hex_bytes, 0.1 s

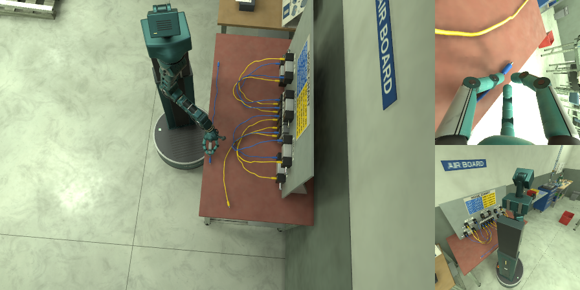R 9 2079 609, -5 64 -76, -88 -38 -27, 15, tips 0 -16 152, 14 8 152, -14 8 152. Base. Camera 2122, 3 95 30, 100 -3 0

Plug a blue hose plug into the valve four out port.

8057FA83F7F981D80BE59800800800800800800800800800800800800
